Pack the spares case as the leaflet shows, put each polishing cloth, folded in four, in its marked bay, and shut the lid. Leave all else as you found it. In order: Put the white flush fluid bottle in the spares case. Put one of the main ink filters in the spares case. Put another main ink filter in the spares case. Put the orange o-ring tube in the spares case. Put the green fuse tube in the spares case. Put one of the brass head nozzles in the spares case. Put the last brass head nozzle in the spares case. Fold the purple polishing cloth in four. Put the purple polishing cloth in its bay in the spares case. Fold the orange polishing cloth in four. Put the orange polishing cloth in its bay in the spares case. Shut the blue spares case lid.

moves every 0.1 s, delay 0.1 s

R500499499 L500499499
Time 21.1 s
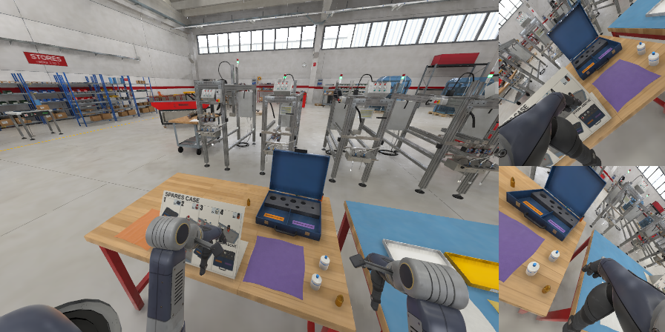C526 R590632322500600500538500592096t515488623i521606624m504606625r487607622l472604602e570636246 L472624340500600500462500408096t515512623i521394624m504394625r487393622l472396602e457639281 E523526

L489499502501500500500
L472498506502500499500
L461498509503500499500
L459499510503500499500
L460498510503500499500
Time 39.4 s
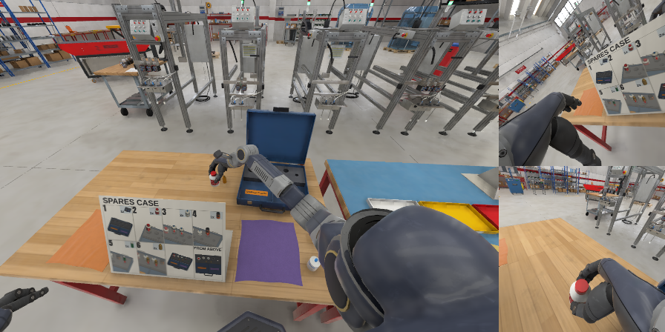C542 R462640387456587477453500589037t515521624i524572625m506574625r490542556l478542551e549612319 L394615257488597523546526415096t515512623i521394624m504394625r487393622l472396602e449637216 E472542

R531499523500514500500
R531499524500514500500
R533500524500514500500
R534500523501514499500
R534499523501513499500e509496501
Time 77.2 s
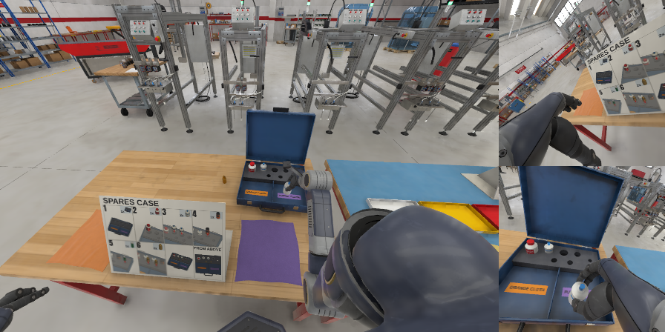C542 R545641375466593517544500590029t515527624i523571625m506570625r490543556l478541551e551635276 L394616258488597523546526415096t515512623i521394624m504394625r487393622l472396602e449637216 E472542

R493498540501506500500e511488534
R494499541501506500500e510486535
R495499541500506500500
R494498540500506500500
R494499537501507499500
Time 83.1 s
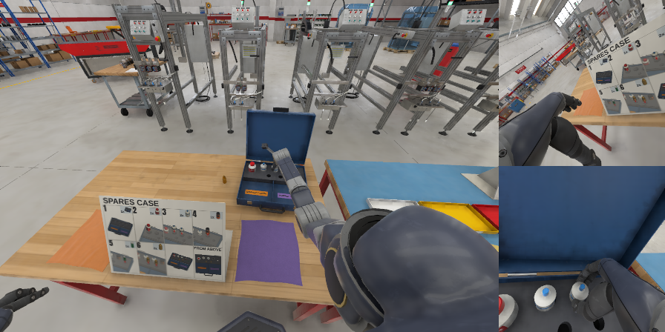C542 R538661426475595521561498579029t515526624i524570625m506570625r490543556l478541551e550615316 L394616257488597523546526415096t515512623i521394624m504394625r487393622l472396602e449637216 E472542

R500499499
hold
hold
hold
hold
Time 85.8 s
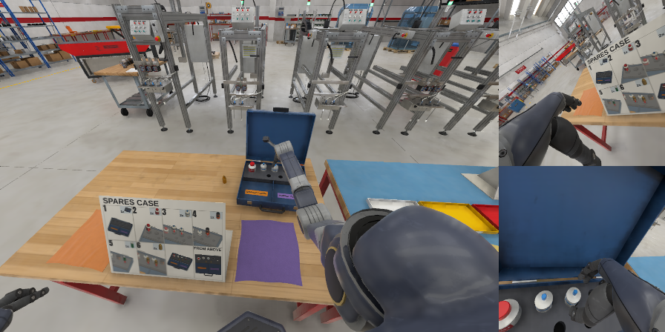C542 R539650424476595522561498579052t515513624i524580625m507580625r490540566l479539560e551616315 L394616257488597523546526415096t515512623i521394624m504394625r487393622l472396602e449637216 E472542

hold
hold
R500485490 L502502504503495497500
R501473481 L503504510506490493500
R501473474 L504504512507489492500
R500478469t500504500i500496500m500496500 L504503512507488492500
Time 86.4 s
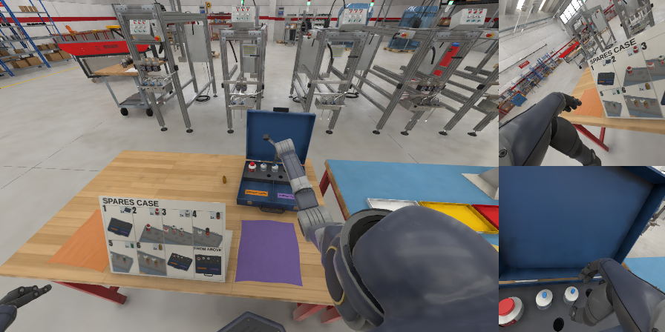C542 R539645420476594522561497579052t515513624i524580625m507580625r490540566l479539559e552618313 L394617260491596526554527420096t515512623i521394624m504394625r487393622l472396602e453637214 E472542

R495484464501499502500t500505500i500495500m500495500 L504504512507488492500
R490489462503498505500t500505500i500495500m500495500 L505505512507489492500
R486492460503498506500t500504500i500495500m500495500 L505504512507489492500
R484493459503498505500t500504500i500496500m500496500 L505503512507488492500
R482493459503498505500t500504500e497515469 L505504511507488492500
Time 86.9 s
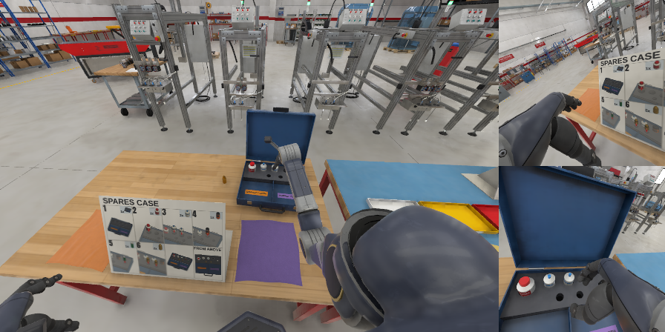C542 R535636402470592525559498580041t515518624i524574625m506574625r490540566l479539559e552627300 L397619268499593537574526437096t515512623i521394624m504394625r487393622l472396602e461636208 E472542

R480492458502498506500t500504500i500498500m500498500 L505505511507489493500
R480491458503498506500t500501500i500499500m500499500 L505505512507489493500
R480492458503498506500t501506499i500497499m500497499 L504504513507488492500
R481493459503498506500t500499500i500501500m500501500 L505504513506488492500
R482493459503498506500t500499500m500501500 L505505513506488492500
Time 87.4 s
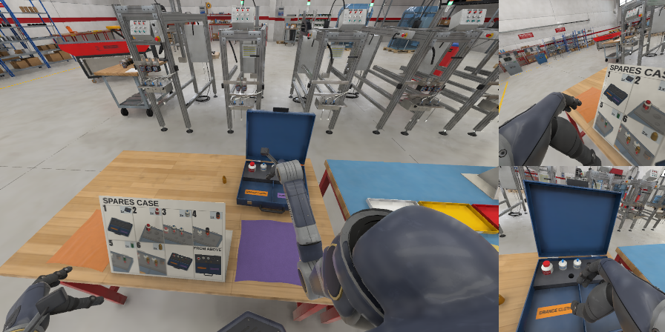C542 R524632380460587530557498582032t515523624i524570625m506571625r490540566l479539559e548635282 L400621276503587549589520459096t515512623i521394624m504394625r487393622l472396602e466634202 E472542

R482493459503498506500 L505505512507489492500
R482493459503498506500 L506505512507489492500
R482494459503498505500 L505505513507488492500
R482494459503498505500 L505505514507488492500
R482494460503498506500 L505504513507488492500
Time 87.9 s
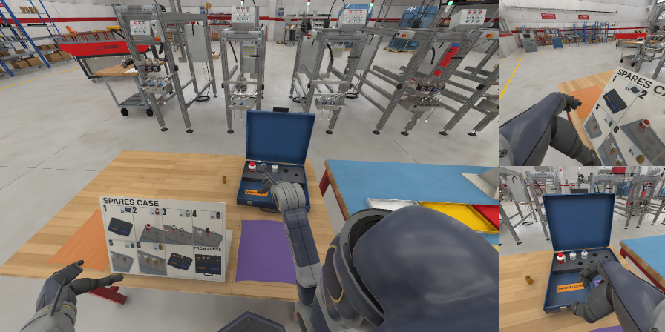C542 R514628358450580533554499584034t515523624i524572625m506572625r490540566l479539559e544637259 L403624284504580560598509482096t515512623i521394624m504394625r487393622l472396602e466634199 E472542

R484494463503498506500 L506503512507489493500
R491496477 L504502507504494495500
R497499492
hold
hold
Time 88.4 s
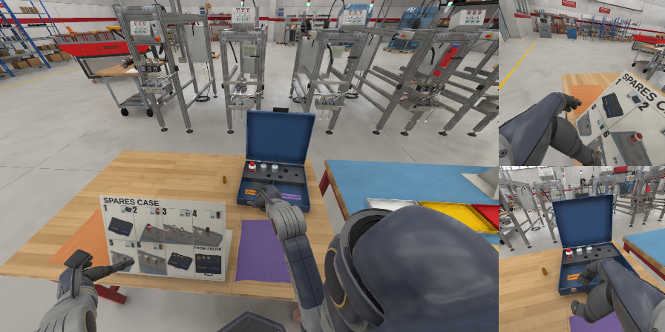C542 R507625344444575536553499585034t515523624i524572625m506572625r490540566l479539559e542633242 L405625290502574567600500497096t515512623i521394624m504394625r487393622l472396602e463634200 E472542

hold
hold
R501500499
hold
R501500499
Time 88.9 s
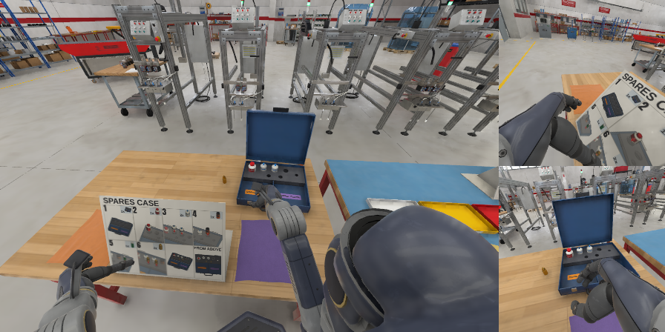C542 R507626344444575535552500585034t515523624i524572625m506572625r490540566l479539559e542633241 L405625290502574567600500497096t515512623i521394624m504394625r487393622l472396602e463634200 E472542

R501500499
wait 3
Li501500500r500508501l500501501
Li502500500m501500500r500538496l502520507
Li502500500m502500500r502563471l505552498
Lr502552450l507562471
Lr502525452l505540452
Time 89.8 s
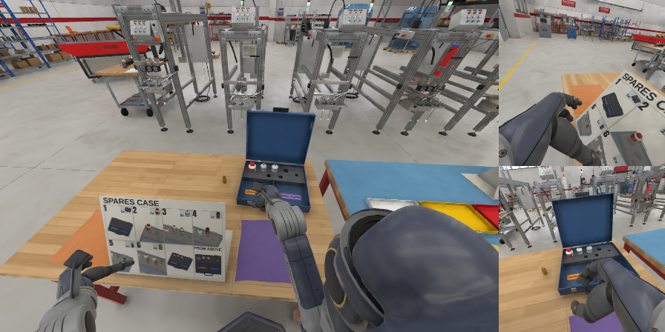C542 R507626344444575535552500585034t515523624i524572625m506572625r490540566l479539559e542633241 L405625290502574567600500497096t515512623i523395624m505394625r487435615l474422609e463634200 E472542

Lr501504474l502512464
Ll500499484
hold
Lr500500499l500499497 E507500
E527499
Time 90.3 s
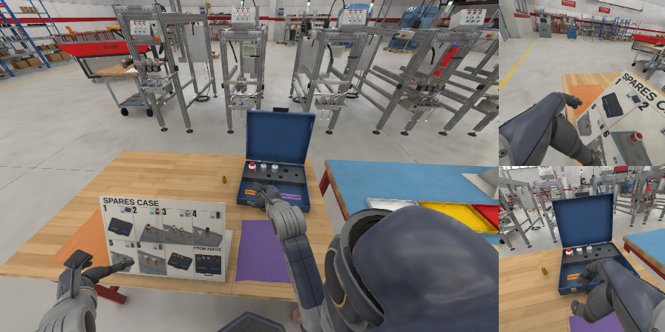C542 R507626344444575535552500585034t515523624i524572625m506572625r490540566l479539559e542633241 L405625290502574567600500497096t515512623i523394624m506394625r490460567l478461562e463634200 E472542

E557497
E589495
E617493
E637492
E648492
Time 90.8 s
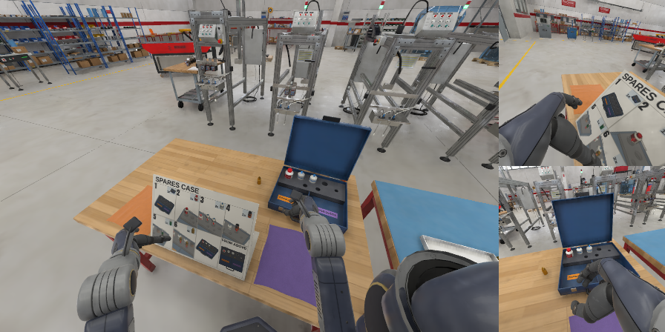C541 R545626335458575552578500563034t515523624i524572625m506572625r490540566l479539559e544634227 L430626318524574563593500464096t515512623i523394624m506394625r490460566l478460560e456635214 E491541

E648492
E636493
E614494
E584495
E550497
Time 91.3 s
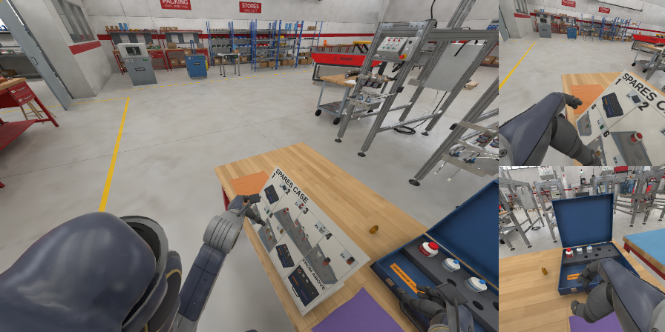C539 R607627275506575566600500492034t515523624i524572625m506572625r490540566l479539559e531635198 L512627342561574528542500409096t515512623i523394624m506394625r490460566l478460560e459635249 E535539

hold
hold
hold
hold
hold
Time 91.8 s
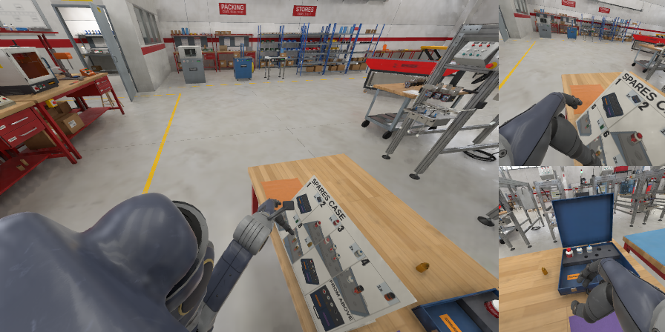C538 R613627256517575564597500475034t515523624i524572625m506572625r490540566l479539559e525635193 L532627338565574517526500403096t515512623i523394624m506394625r490460566l478460560e463636256 E545538

hold
E498500
E484500
E458500
E426500
E395500
E370500
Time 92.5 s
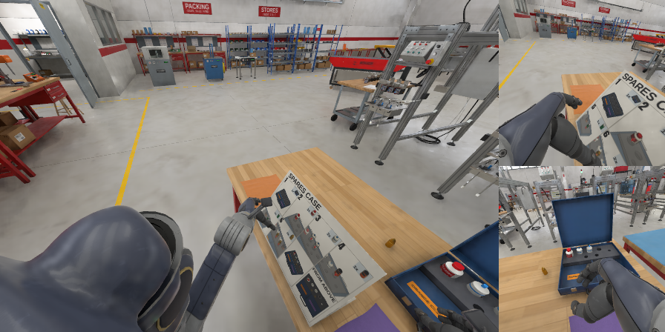C538 R605627278504575566600500495034t515523624i524572625m506572625r490540566l479539559e532635198 L509627342560574530545500411096t515512623i523394624m506394625r490460566l478460560e458636247 E533538

E356500
E353500
E362500
E381500
E410500
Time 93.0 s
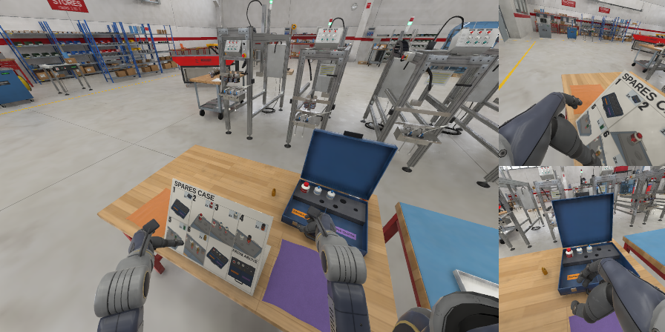C538 R542627336457575550576500565034t515523624i524572625m506572625r490540566l479539559e544635228 L428627315523574563594500467096t515512623i523394624m506394625r490460566l478460560e457636212 E489538

E445500
hold
hold
hold
hold
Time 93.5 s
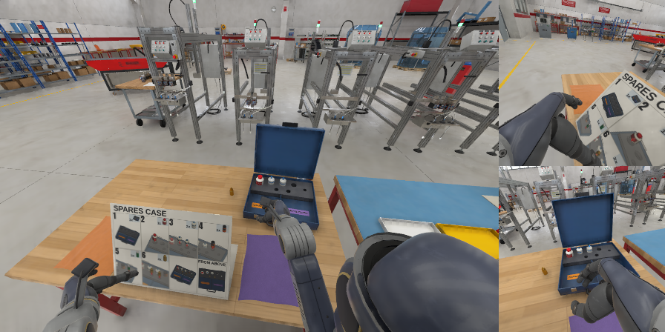C538 R513627342445575538557500582034t515523624i524572625m506572625r490540566l479539559e543635238 L408627294506574567600500491096t515512623i523394624m506394625r490460566l478460560e462636201 E475538

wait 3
B495503501
B485509503
B474516505
B464522507
B456527509
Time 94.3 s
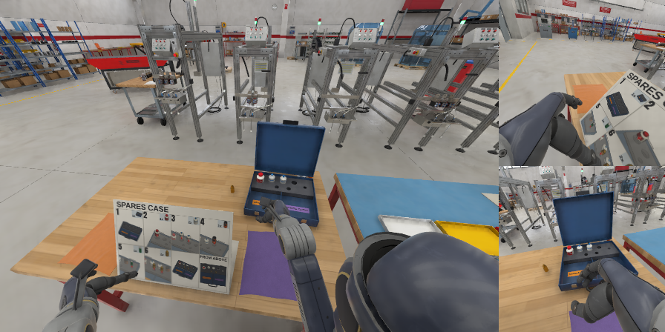C539 R513628341445575537557500582034t515523624i524572625m506572625r490540566l479539559e542634235 L408627292506574567600500491096t515512623i523394624m506394625r490460566l478460560e462635198 E475538

B451530510
B448531511
B448532511
B450531510
B455527509
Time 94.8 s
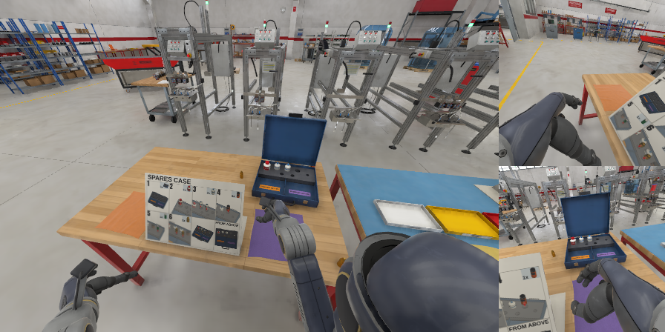C538 R513627342445575538557500582034t515523624i524572625m506572625r490540566l479539559e543635238 L408627294506574567600500491096t515512623i523394624m506394625r490460566l478460560e462636201 E475538

B461523508
B470518506
B481512504
B493505502
B503504507
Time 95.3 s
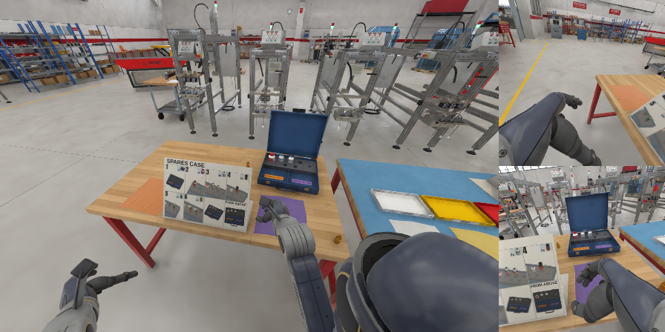C538 R513627343445574538557499582034t515523624i524572625m506572625r490540566l479539559e543635240 L408627294506574567600500491096t515512623i523394624m506394625r490460566l478460560e462636203 E475538

B513510518
B523519531
B531528543
B537535554
B542539561
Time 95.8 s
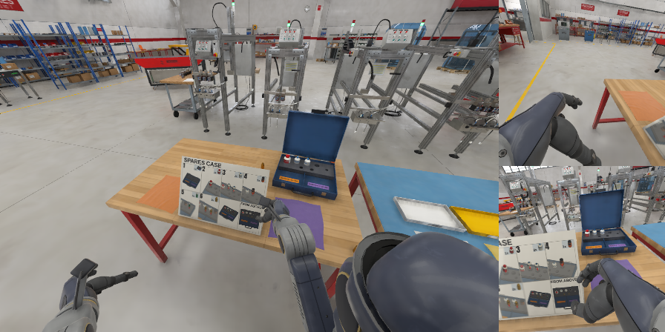C538 R512627342445574538557500582034t515523624i524572625m506572625r490540566l479539559e541635238 L407626294505574567600500492096t515512623i523394624m506394625r490460566l478460560e460636201 E475538

B544541565
B545543567
B544542566
B542539562
B537534554
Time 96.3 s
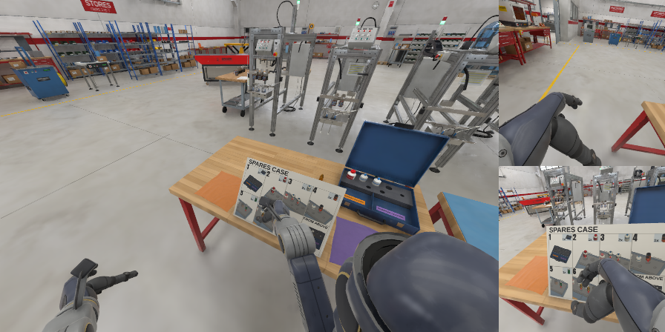C538 R513627342445575538557500582034t515523624i524572625m506572625r490540566l479539559e543635238 L408627293506574567600500491096t515512623i523394624m506394625r490460566l478460560e462636200 E475538

B531527544
B522520533
B513512520
B505504507
B504500501
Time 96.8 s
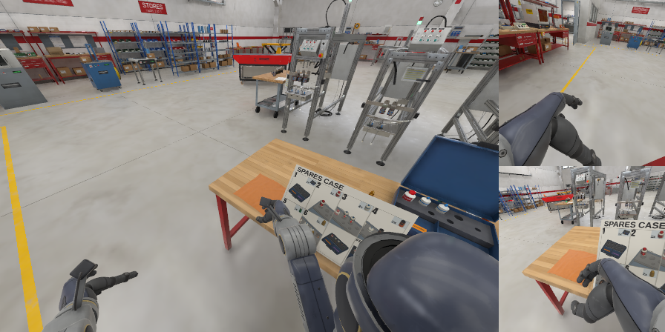C538 R514627342446575538557499582034t515523624i524572625m506572625r490540566l479539559e544635237 L409627293506574567600499491096t515512623i523394624m506394625r490460566l478460560e464635200 E475538

B508501501
B514503504
B520504506
B525505507
B530506508
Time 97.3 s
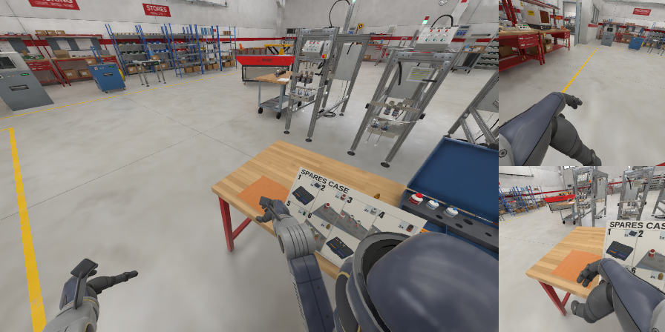C538 R513627343445574538557500582034t515523624i524572625m506572625r490540566l479539559e542635239 L408627294506574567600500491096t515512623i523394624m506394625r490460566l478460560e461636202 E475538

B534507510
B538507511
L500500500 B542508512
B547509513
B551510514
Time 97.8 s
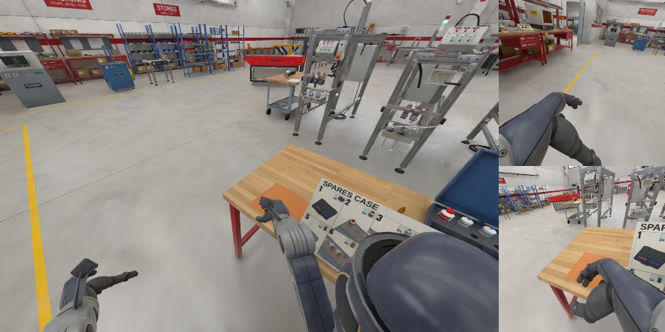C538 R513627343445575538557500582034t515523624i524572625m506572625r490540566l479539559e542635239 L408627294506574567600500491096t515512623i523394624m506394625r490460566l478460560e462636201 E475538

B554511515
B556512516
B559512517
B561512518
B563513519
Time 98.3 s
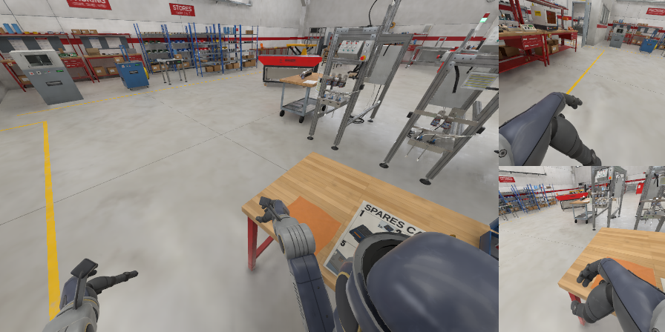C538 R513627343445575538557500582034t515523624i524572625m506572625r490540566l479539559e543635238 L408627294506574567600500491096t515512623i523394624m506394625r490460566l478460560e462636201 E475538

B565513519
B566513518
B566514519
B566514519
B566514519
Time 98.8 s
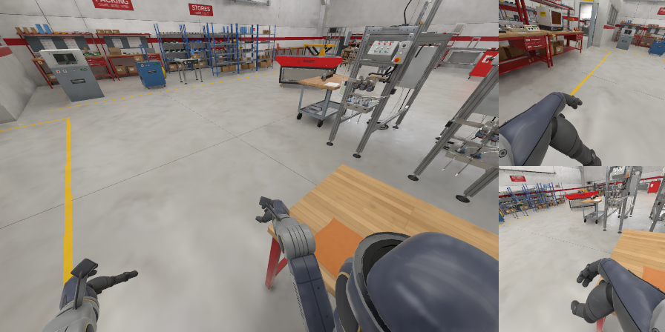C538 R513627342445575538557500582034t515523624i524572625m506572625r490540566l479539559e543635238 L408627294506574567600500491096t515512623i523394624m506394625r490460566l478460560e462636201 E475538

B566513519
B565513518
B563513518
B560512517
B558512517
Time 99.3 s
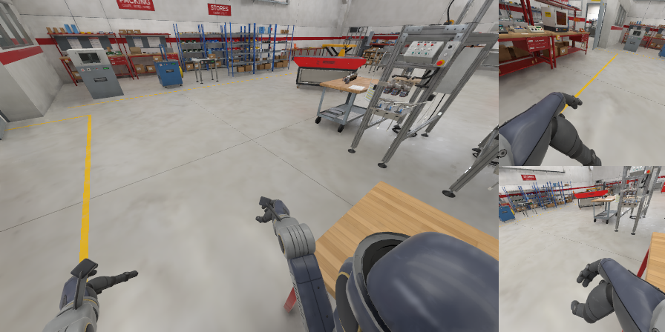C538 R513627342445575538557500582034t515523624i524572625m506572625r490540566l479539559e543635238 L408627294506574567600500491096t515512623i523394624m506394625r490460566l478460560e462636200 E475538

B556511516
B553511515
B549510514
B545509513
B541508512
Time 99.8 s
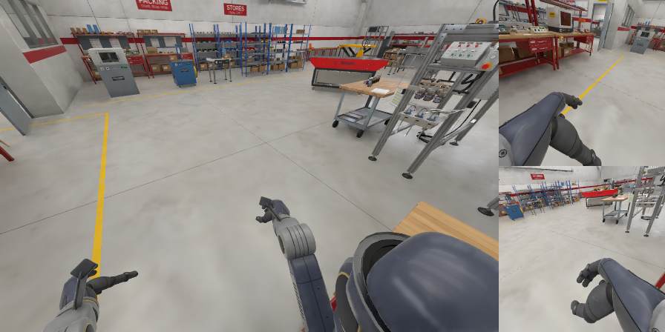C538 R513627342445575538557500582034t515523624i524572625m506572625r490540566l479539559e543635238 L408627293506574567600500491096t515512623i523394624m506394625r490460566l478460560e462636200 E475538

B537507510
B532506509
B527505508
B523504507
B518504505
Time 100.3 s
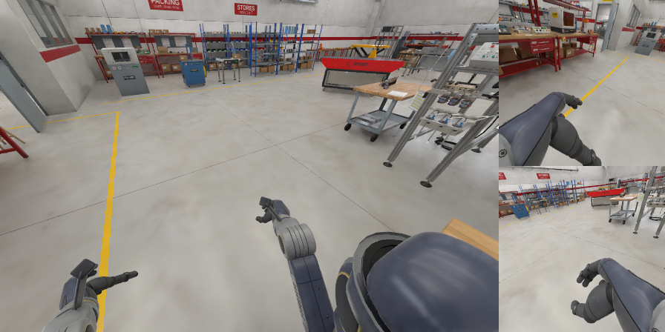C538 R513627342446575538557500582034t515523624i524572625m506572625r490540566l479539559e543635237 L408627293506574567600500491096t515512623i523394624m506394625r490460566l478460560e463636200 E475538

B512503503
B507501502
B503500500
B503500496
B507500492
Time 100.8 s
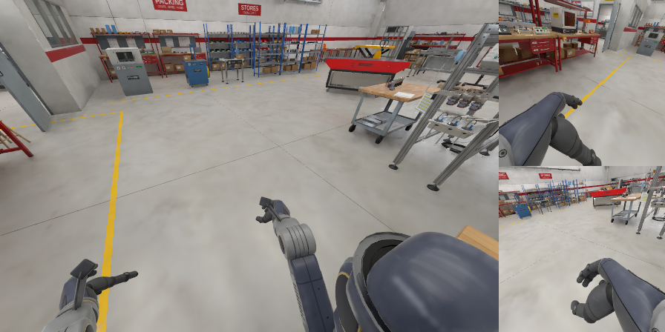C538 R513627342446575538557500582034t515523624i524572625m506572625r490540566l479539559e543635238 L408627293506574567600500491096t515512623i523394624m506394625r490460566l478460560e463636200 E475538

B513499487
B518499482
B523499478
B528498474
B532497469
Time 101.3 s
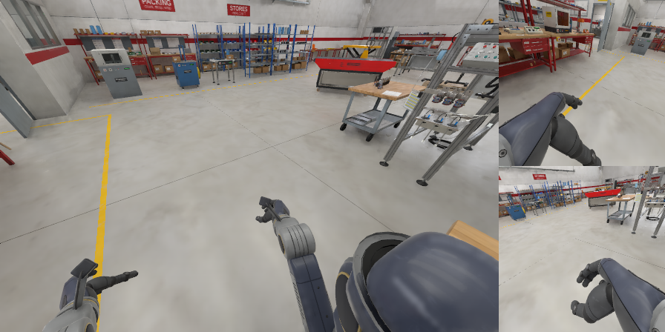C538 R513627343445575538557499582034t515523624i524572625m506572625r490540566l479539559e543635239 L408627294506574567600500491096t515512623i523394624m506394625r490460566l478460560e462636201 E475538

B535497465
B539497461
B543497457
B547496453
B550496450
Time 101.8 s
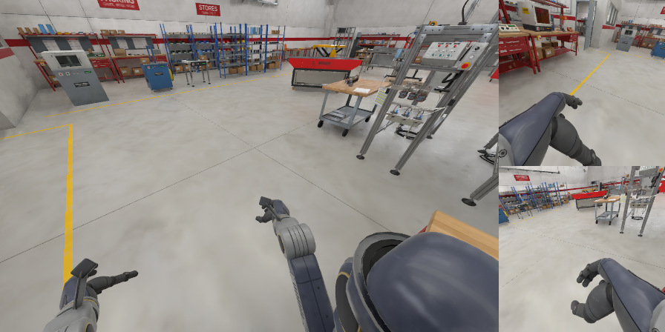C538 R513627343445575538557499582034t515523624i524572625m506572625r490540566l479539559e543635239 L408627294506574567600500491096t515512623i523394624m506394625r490460566l478460560e462636201 E475538

B553495448
B556495445
B559494442
B561494439
B563494438
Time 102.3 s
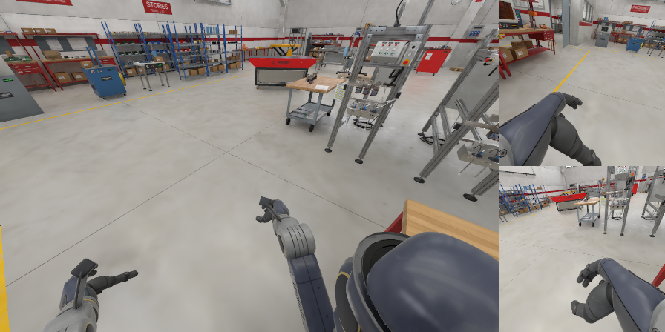C538 R513627343445575538557499582034t515523624i524572625m506572625r490540566l479539559e543635239 L408627294506574567600500491096t515512623i523394624m506394625r490460566l478460560e462636201 E475538

B564494437
B565493435
B566493434
B567493434
B567493434
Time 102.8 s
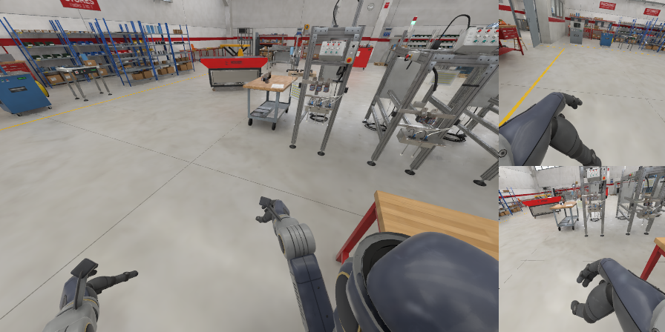C538 R513627343446575538557499582034t515523624i524572625m506572625r490540566l479539559e543635239 L408627294506574567600500491096t515512623i523394624m506394625r490460566l478460560e462636201 E475538

B567493434
B566493434
B565494435
B564494436
B563494438
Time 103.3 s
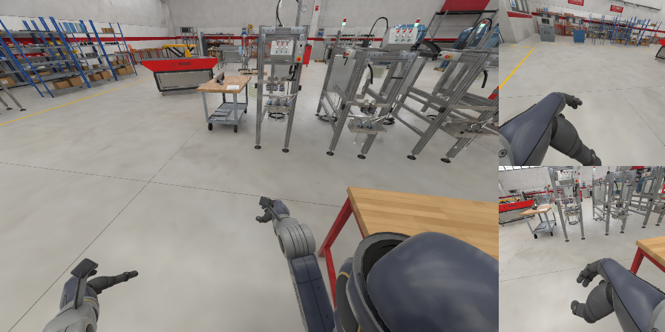C538 R513627342446575538557500582034t515523624i524572625m506572625r490540566l479539559e543635238 L408627294506574567600500491096t515512623i523394624m506394625r490460566l478460560e462636201 E475538

B561494440
B558494442
B556494444
B554495447
B550496450
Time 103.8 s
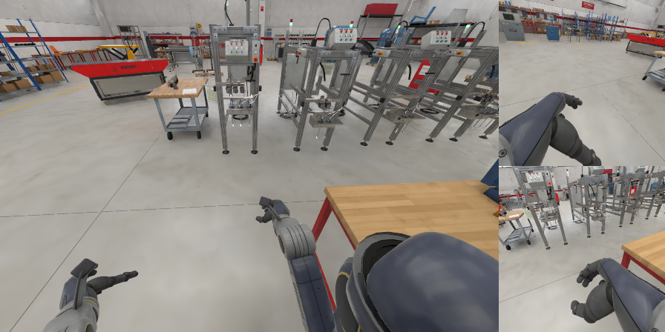C538 R513627342446575538557500582034t515523624i524572625m506572625r490540566l479539559e543635238 L408627294506574567600500491096t515512623i523394624m506394625r490460566l478460560e463636201 E475538

B547496454
B544496457
B540497461
B535498465
B531498469
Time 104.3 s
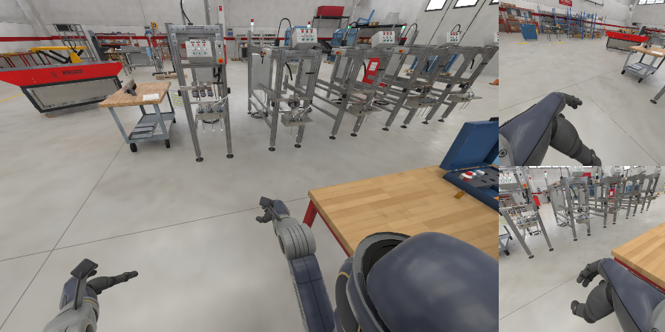C538 R513627342445575538557500582034t515523624i524572625m506572625r490540566l479539559e543635237 L408627293506574567600500491096t515512623i523394624m506394625r490460566l478460560e463636200 E475538

B527498473
B523498477
B518499482
B513500487
B509500491
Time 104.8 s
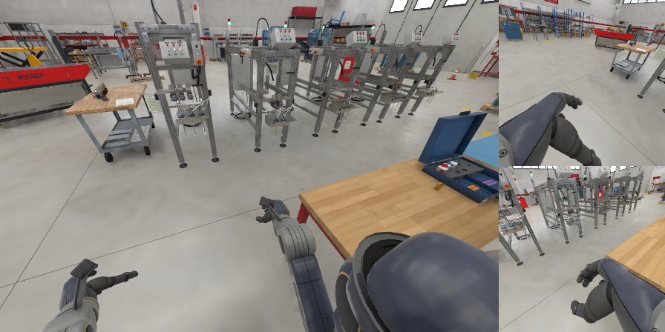C538 R513627342445575538557500582034t515523624i524572625m506572625r490540566l479539559e543635237 L408627293506574567600500491096t515512623i523394624m506394625r490460566l478460560e462636200 E475538

hold
hold
hold
hold
hold
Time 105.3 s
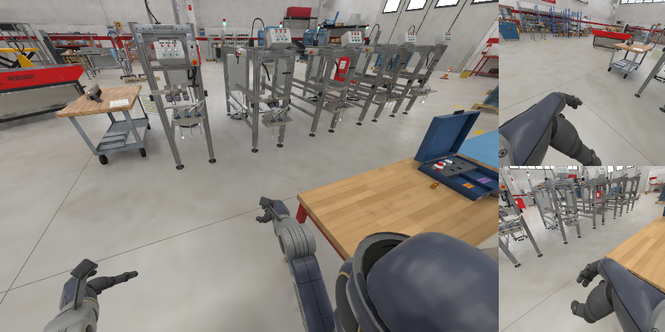C538 R513627342445575538557500582034t515523624i524572625m506572625r490540566l479539559e543635238 L408627294506574567600500491096t515512623i523394624m506394625r490460566l478460560e462636201 E475538

hold
B502500499
B507500498
B513501496
B519502494
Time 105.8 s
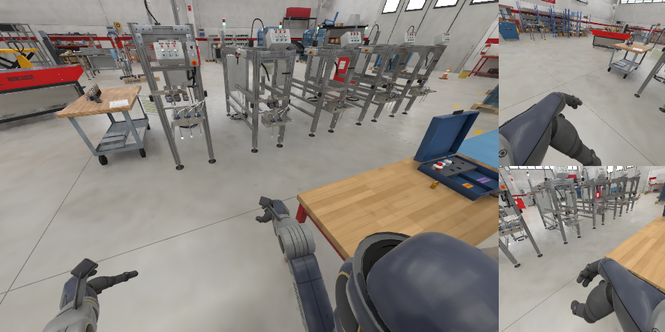C538 R513627343445575538557499582034t515523624i524572625m506572625r490540566l479539559e542635239 L408627294506574567600500491096t515512623i523394624m506394625r490460566l478460560e462636202 E475538

B525502493
B531501491
B536502489
B541502488
B545503486
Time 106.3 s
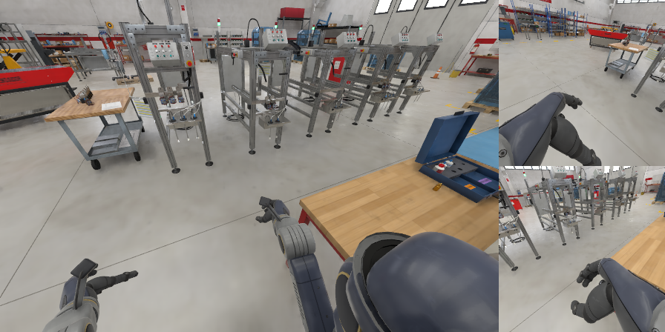C538 R513627343445575538557499582034t515523624i524572625m506572625r490540566l479539559e543635239 L408627294506574567600500491096t515512623i523394624m506394625r490460566l478460560e462636201 E475538

B549503485
B553503484
B556503483
B559503482
B562503481
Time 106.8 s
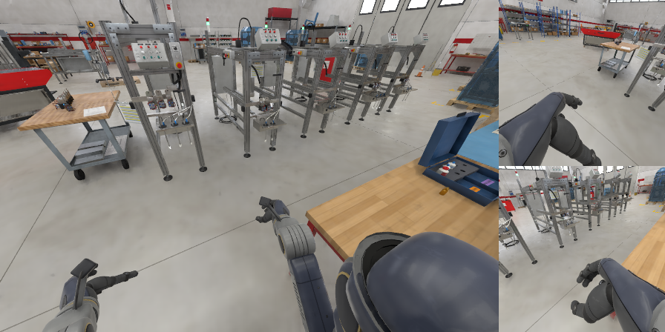C538 R513627343445575538557499582034t515523624i524572625m506572625r490540566l479539559e543635239 L408627294506574567600500491096t515512623i523394624m506394625r490460566l478460560e462636201 E475538

B564503481
B565503480
B566503480
B567503480
B566504480
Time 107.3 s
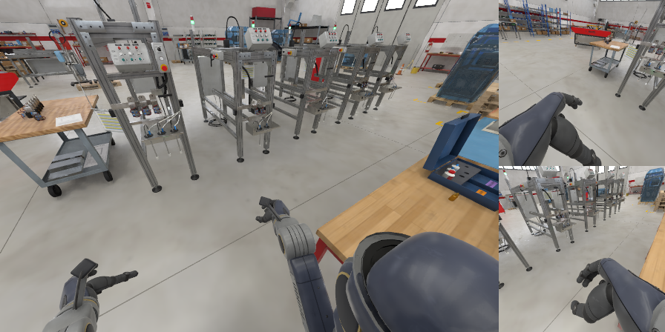C538 R513627342445575538557500582034t515523624i524572625m506572625r490540566l479539559e543635238 L408627294506574567600500491096t515512623i523394624m506394625r490460566l478460560e462636201 E475538

B565504480
B564503481
B563503481
B560503482
B557503483
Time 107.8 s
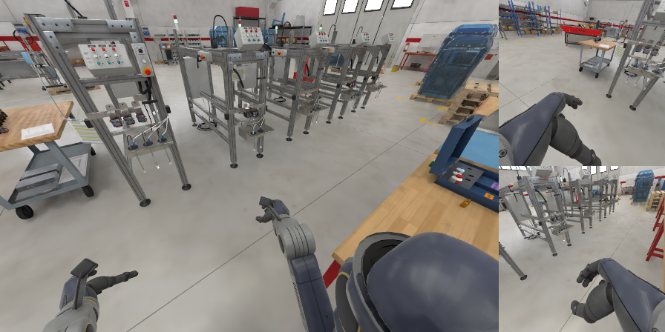C538 R513627342445575538557500582034t515523624i524572625m506572625r490540566l479539559e543635238 L408627294506574567600500491096t515512623i523394624m506394625r490460566l478460560e462636201 E475538

B554503484
B550503484
B546502486
B542502488
B537502489
